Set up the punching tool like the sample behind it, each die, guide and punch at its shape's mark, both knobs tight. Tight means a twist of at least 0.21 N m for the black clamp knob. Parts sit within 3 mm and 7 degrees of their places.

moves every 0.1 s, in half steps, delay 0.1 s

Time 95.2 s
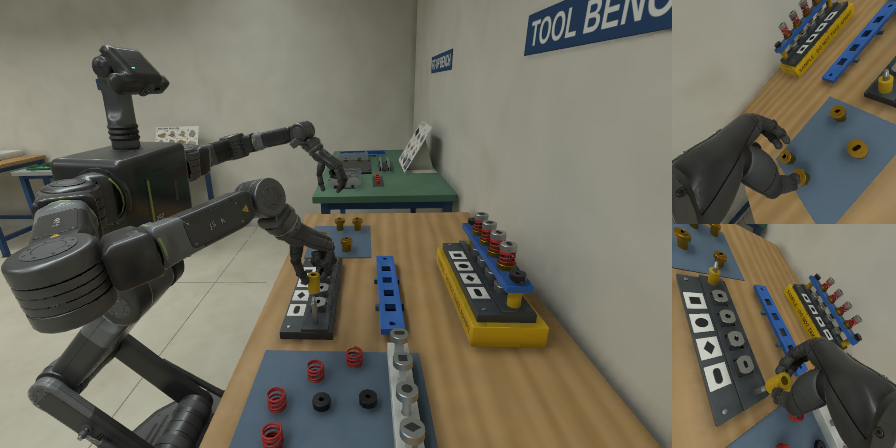C521 R483597424500600500583500555019t515531624i524564625m507565625r490542556l478542551e415555349 L493586569501600500407501537045t515483625i524423626m506423625r490460566l479461559e400552609

hold
hold
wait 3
R497498496
hold
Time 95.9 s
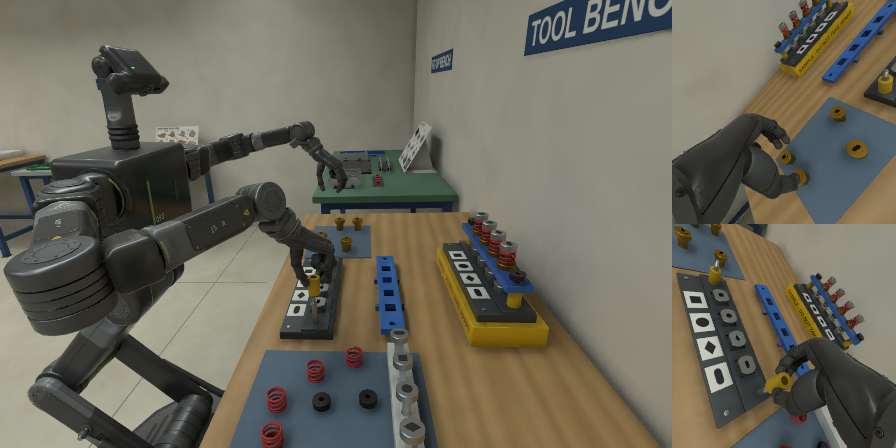C521 R484597424500600500583500555019t515531624i524564625m507565625r490542556l478542551e415555349 L492586569501600500407501537045t515483625i524423626m506423625r490460566l479461559e400552609

hold
hold
R498504498502500498500
R497510496504500497500i499494498r500501500
R497516496
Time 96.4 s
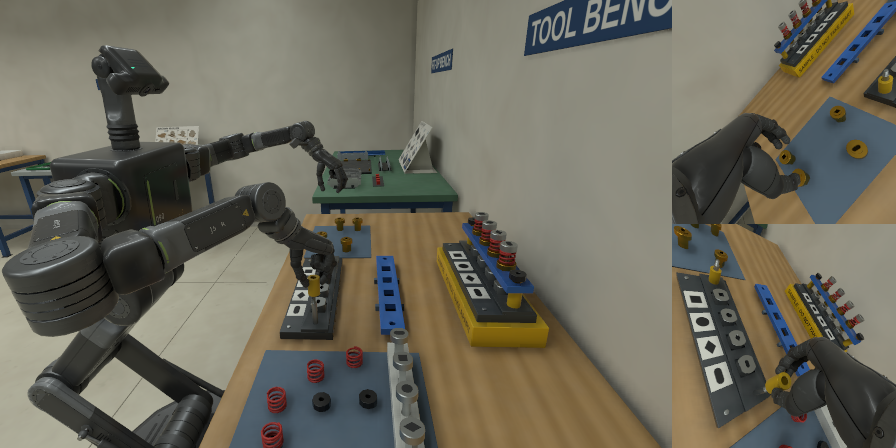C521 R483598424501600501583499555019t515531624i524564625m507565625r490542556l478542551e414556348 L492586569501600500407501537045t515483625i524423626m506423625r490460566l479461559e400552609

R500516498
R500520498
R500524498
R498522498
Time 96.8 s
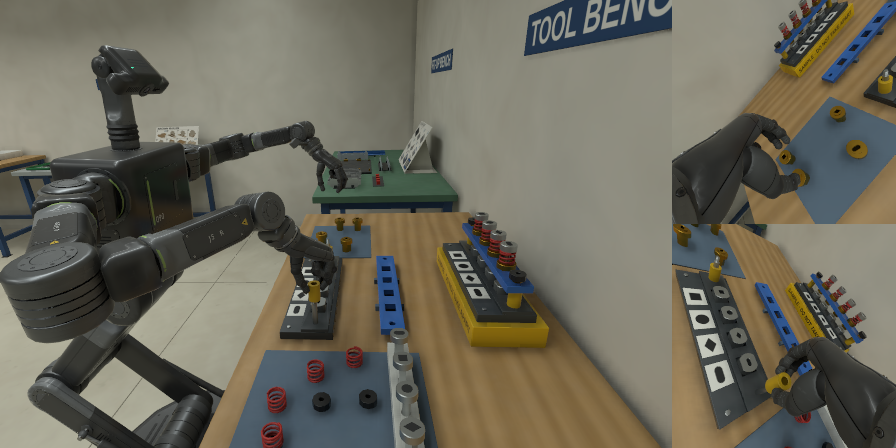C521 R484602423501600502583498555018t515530624i524563625m507565625r490543556l478542551e414557348 L492586569501600500407501537045t515483625i524423626m506423625r490460566l479461559e400552609

R498516498
R498512498
R500512498
R500512498
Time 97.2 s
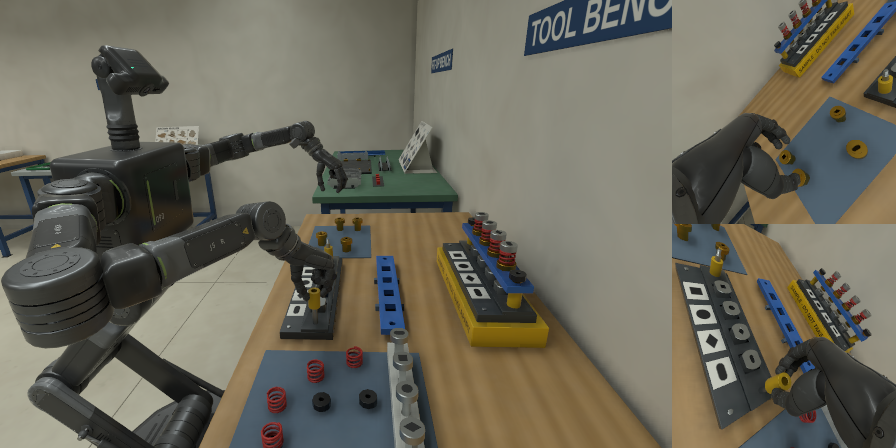C521 R483605423501600502583498555018t515530624i524563625m507565625r490543556l478542551e414559348 L492585569501600500407501537045t515483625i524423626m506423625r490460566l479461559e400552609

R500512500
hold
hold
R502498498
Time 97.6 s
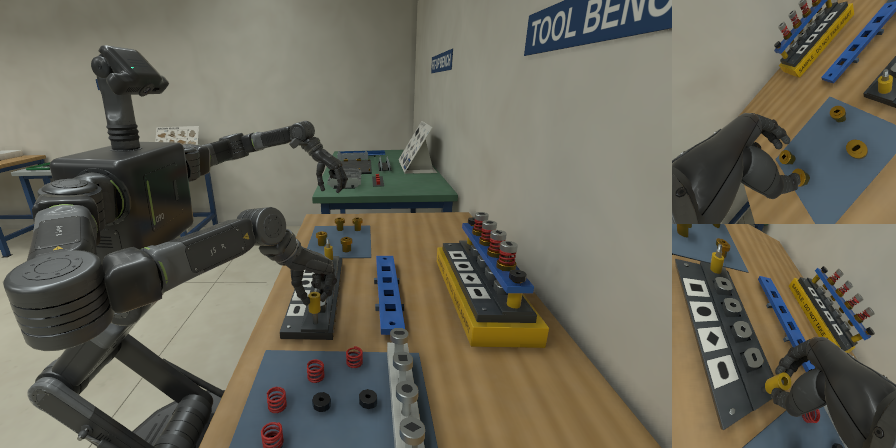C521 R483608423501600502583498555019t515530624i524563625m507564625r490543556l478542551e414560348 L492585569501600500407501537045t515483625i524423626m506423625r490460566l479461559e400552609

hold
hold
R500512498m499494498
R500524498
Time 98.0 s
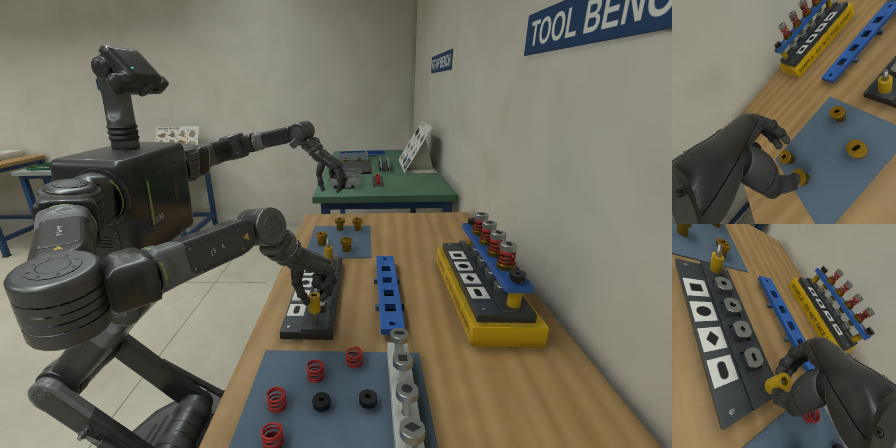C521 R483608423501600502583498555019t516530624i524563625m507564625r490543556l478542551e414560348 L492585569501600500407501537045t515483625i524423626m506423625r490460566l479461559e400552609

R500534498
R502530500
R502526498
R502518498t499510498i500496499m500496499
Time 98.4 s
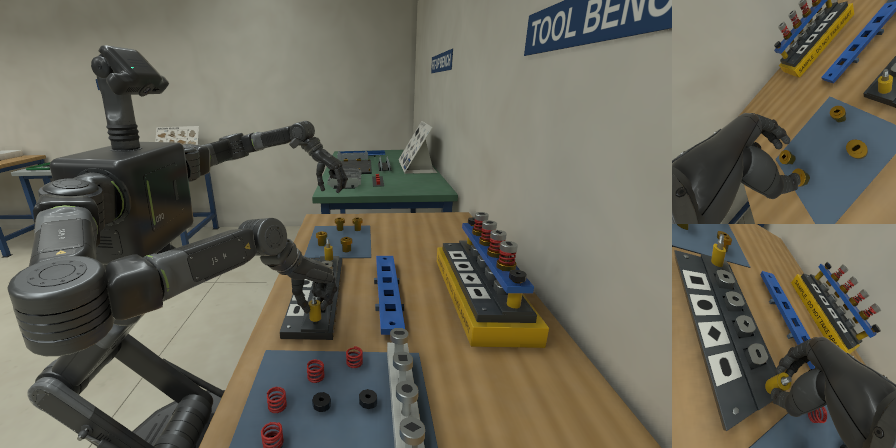C521 R483614423501600502583498555018t516530624i524563625m506564625r490543556l478542551e414562349 L492585569501600500407501537045t515483625i524423626m506423625r490460566l479461559e400552609

Rt500504500i500499500m500499500
Rt500500499i500501500m500501500
R500502498t500499499i500502500m500502500
R500502498t500499500i500502500m500502500
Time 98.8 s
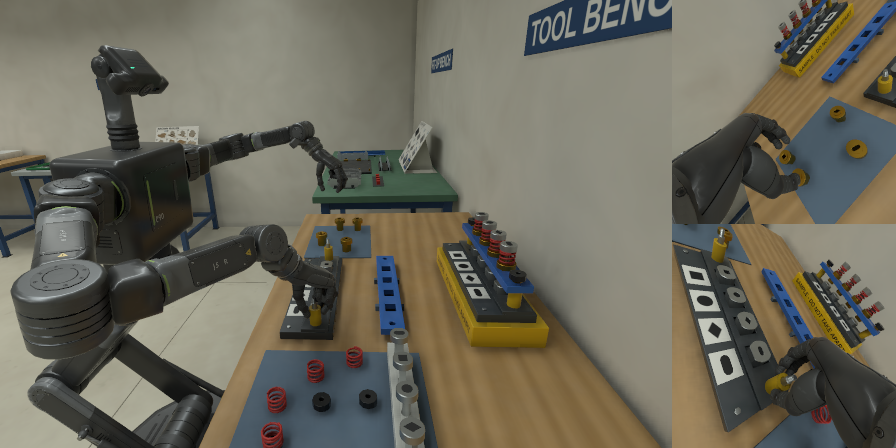C521 R484616423501600502583498555021t516528624i524564625m506564625r490543556l478542551e414563349 L492585569501600500407501537045t515483625i524423626m506423625r490460566l479461559e400552609

Rt500499500i500503500m500503500
Rt499495500i500506500m500506500r500499501l500499501
Rt499494500m500506500r500500503
Ri500504500r500499504l500499504
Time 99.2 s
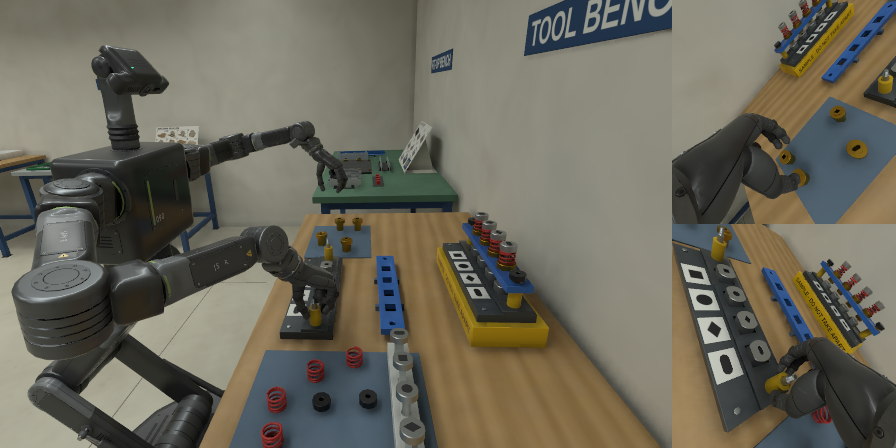C521 R484616423501600502583498555030t516524624i524569625m506570625r490542557l478541551e414563349 L492586569501600500407501537045t515483625i524423626m506423625r490460566l479461559e400552609

Rt499498500r500497505
Rr500497504l501499506
Ri500501501r500498503
Rr500500502l501499504
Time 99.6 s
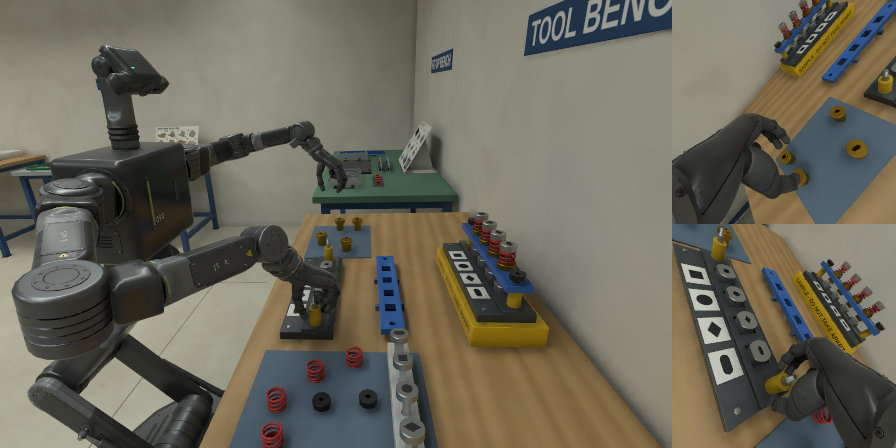C521 R484616423501600502583498555036t515521624i524572625m506572625r490540563l478539557e414563349 L492586569501600500407501537045t515483625i524423626m506423625r490460566l479461559e400552609

Rr500500502
hold
Rr500501501
R498486498r500501501 L506502485500498500500t500505500i500495500m500495501
R498464498 L519512463500496500500t500511500i500490500m500490501
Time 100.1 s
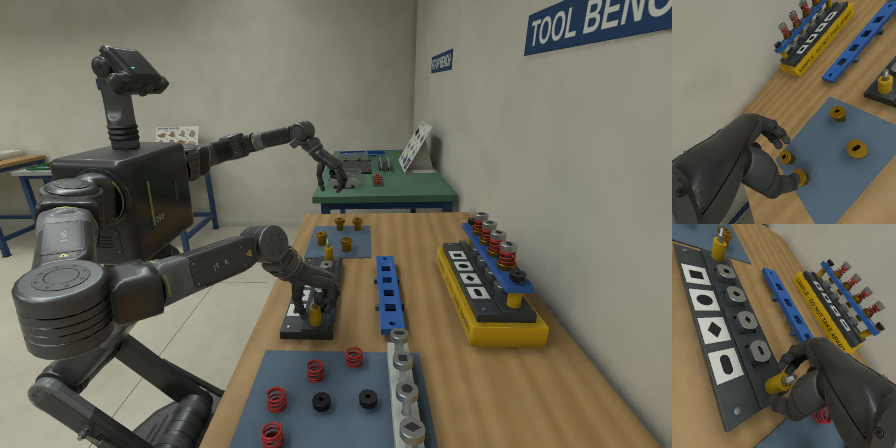C521 R483615423501600502583498555036t515521624i524572626m506572625r490540565l479539560e414563349 L493586568501600500407501537048t515484625i524422626m506422625r490460566l479461559e401552609

R502436498t500495500i500505500m501506500e504470497 L536522437500494500500t500510500i500490500m500490500
R510416497500504500500t500489500i500511500m501511500e508462501 L547532417500492500500e573508476
R532420496500514500500t500485500i500515500m500515500e521466509 L553538402502490500500
R564450495500526500500t500489500e542480527 L555536400502486500500
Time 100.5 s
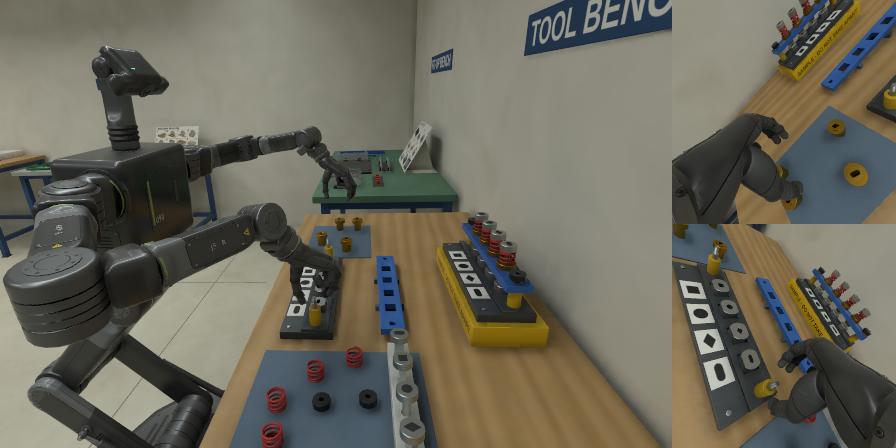C521 R486601423502600502585498552057t515511624i524583626m507583626r490540566l479539560e415557349 L502592553500600500405500532067t515494625i524412626m506412625r490460566l479461559e414554605

R588492492500538502500 L555540400500486500500
R598518493500546500500 L559538399500484498500
R596538493498550500500 L559540399500484498500
R594542493498552500500 L555536400500484498500
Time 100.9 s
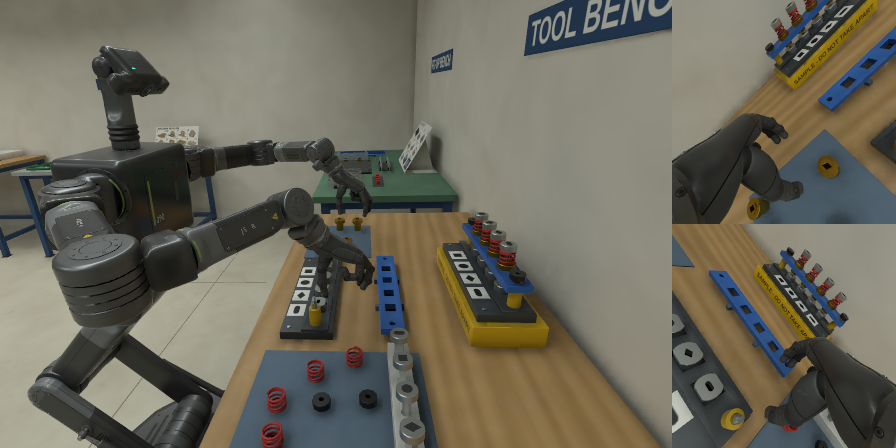C521 R504603422500600501597499526068t515505624i524588626m506589625r490540566l479539560e427558358 L513600533500600500402500522068t515494625i524412626m506412625r490460566l479461559e432558593

R590542494498550500500 L553536400500486500500e584516418
R586542495498542498500e555514563 L553538400500486498500e577514413
R572540496498532498500 L553538402502488498500
R552532495500520498500 L552536404500488498500
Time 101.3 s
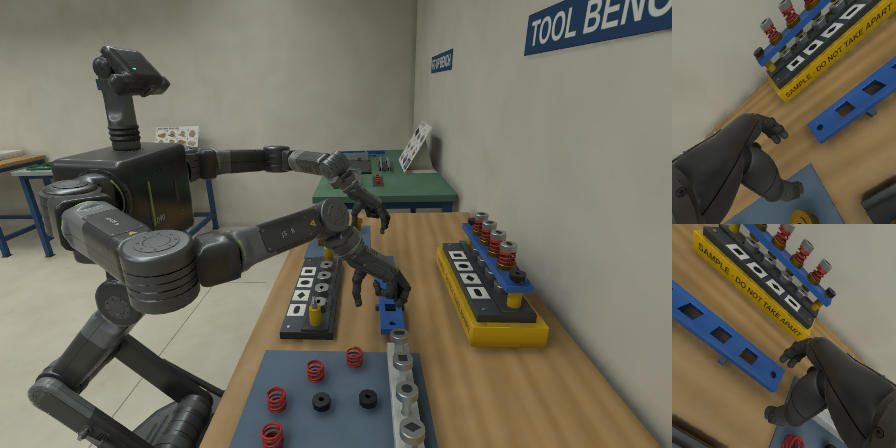C521 R522611421500600500600500497068t515505624i524588626m506589625r490540566l479539560e437561370 L525608514500600500401500512068t515494625i524412626m506412625r490460566l479461559e448561577

R528522496 L543532418500492498500
R510510497 L532528441500494498500
L518520467
L506510487
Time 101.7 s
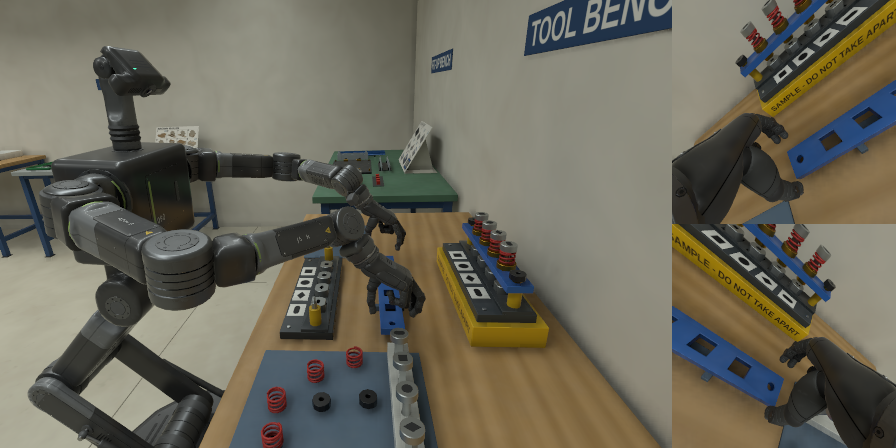C521 R526615421500600501600500493068t515505624i524588626m506589625r490540566l479539560e439562373 L532614501500600500400500508068t515494625i524412626m506412625r490460566l479461559e455564563

hold
hold
hold
hold
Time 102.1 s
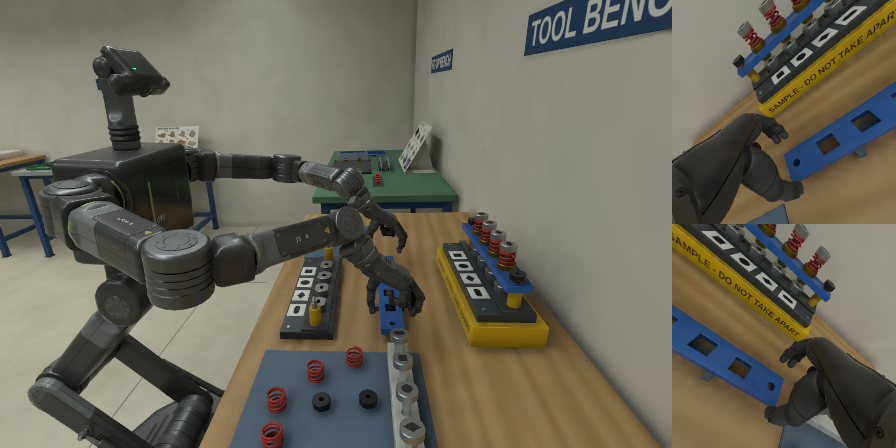C521 R526615421500600500600500493068t515505624i524588626m506589625r490540566l479539560e439562373 L532615500501600500400501508068t515494625i524412626m506412625r490460566l479461559e455565563

hold
L496496501
R498496502
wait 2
R498498500
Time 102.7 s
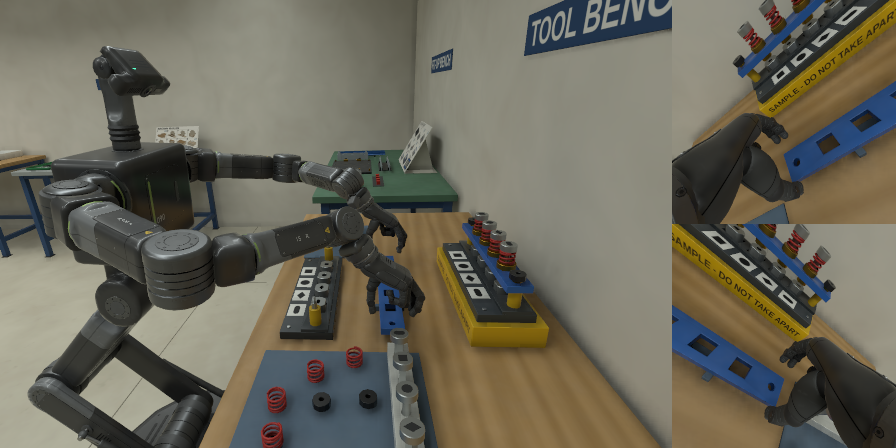C521 R526615421500600500600500493068t515505624i524588626m506589625r490540566l479539560e439562373 L532615500501600500400501508068t515494625i524412626m506412625r490460566l479461559e455565563

hold
R498500500 L498498498
R496508501 L498506498
R496518501 L498518500
R496528501 L498530500
R498532500500502500500 L500534500
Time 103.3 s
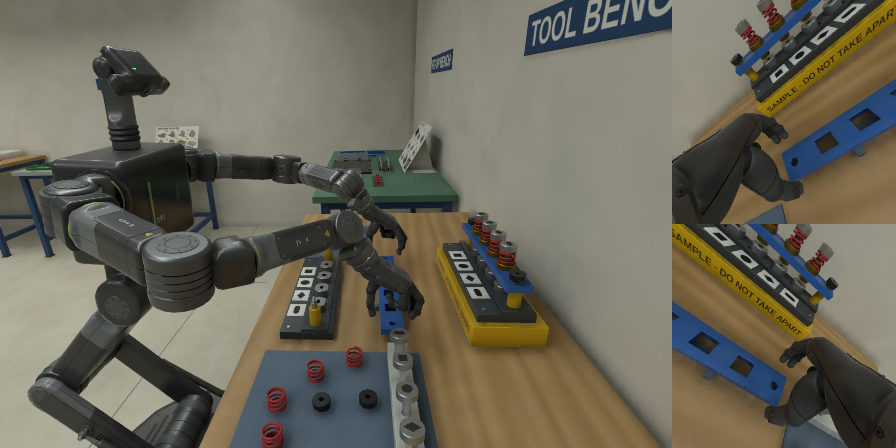C521 R526618421500600500600500493068t515505624i524588626m506589625r490540566l479539560e439564373 L532618500501600500400501508068t515494625i524412626m506412625r490460566l479461559e455566563

R498532500 L500534500
R498526500 L500526500
R498516500 L498516500
R498510500 L498508500e501498496
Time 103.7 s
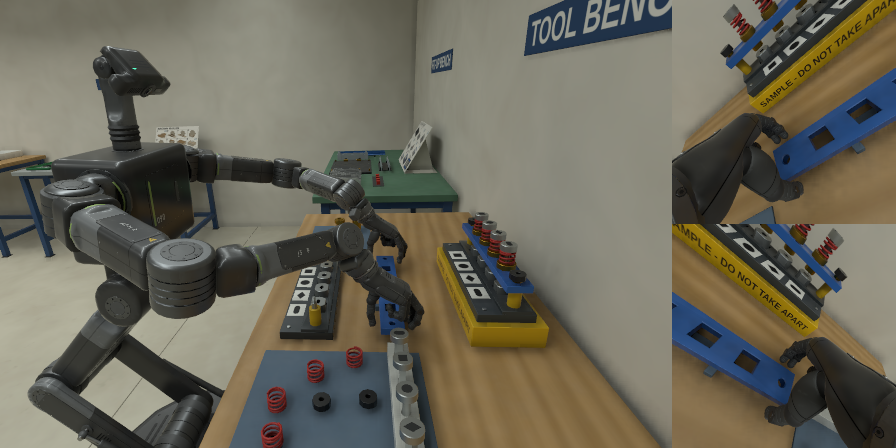C521 R526624421500600500600500492068t515505624i524588626m506589625r490540566l479539560e439567374 L533624500500600500400501508068t515494625i524412626m506412625r490460566l479461559e455569562

L498502500
hold
R498498500
Rt500504500i500499500m500497500 Lt500498500i500501500m500503500
Rt500510500i500494500m500492500 Lt500492500i500507500m500508500
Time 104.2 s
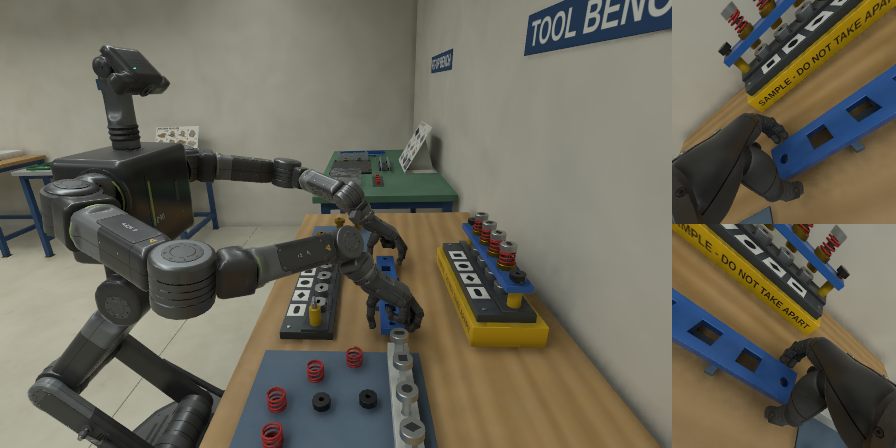C521 R526625421500600500600500492068t515505624i524588626m506588625r490540566l479539560e439567374 L533625500501600500400501508068t515494625i524412626m506412625r490460566l479461559e455569562

Rt500513500i500490500m500488500 Lt500489500i500511500m500512500
Rt500512500i500490500m500488500 Lt500489500i500511500m500512500
Rt500510500i500489500 Lt500490500i500512500m500511500
Rt500503500i499498500m500497499 Lt500497499i500502499m500502499
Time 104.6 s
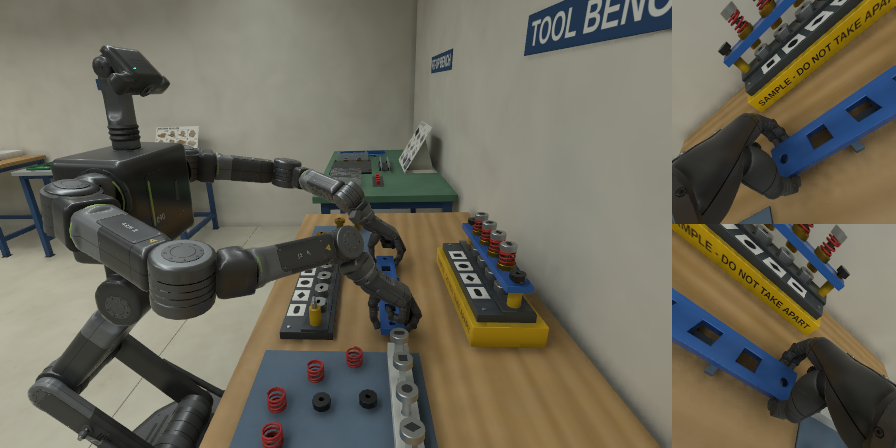C521 R526624421500600500600500492048t515516625i524579626m506579626r490540566l479539560e439567374 L533625500501600500400501508048t515486625i524422626m506422626r490460566l479461559e455569562

Rt501514498i499494499m500493498r500500498l500501498 Lt501485497i499505498m500506497r500499498l500500498
Rt502526494i498489498m500488496r500500497l501500497 Lt502473494i498510498m499511496r500500497
Rt503528493i499487498m500486496r500500497l501500497 Lt502472494i499512498m499513496r500500497l501500497
Rt503530492i499484497m500483495r500500497l501500497 Lt502471493i499515498m499516496r500500497
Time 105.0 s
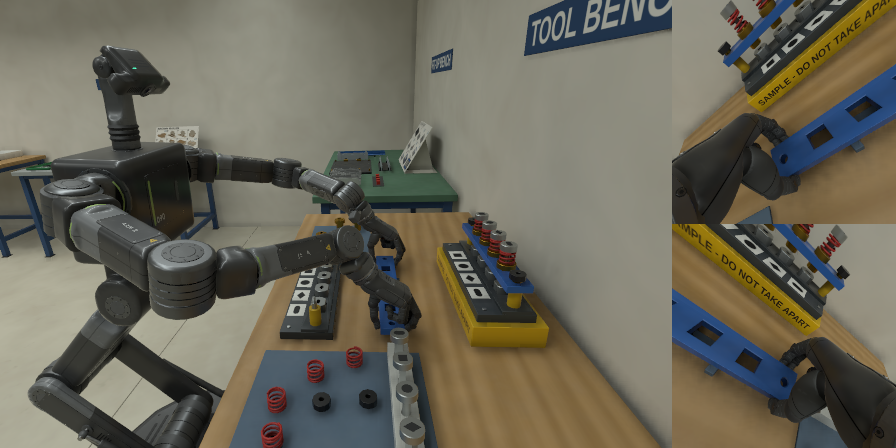C521 R526625421500600500600500492046t515517624i524578626m506578626r490540563l479539557e439567374 L532625500501600500400501508046t515484624i524423625m506423625r490460563l479460557e455569562

Rr500500497 Lm500516496r500500497l501499498
R498494500r500500497l500500498 L498494500r500500497l500500498
R498490500r500500497l500500498 L498490500r500500497l500500498
R498480500 L498478500
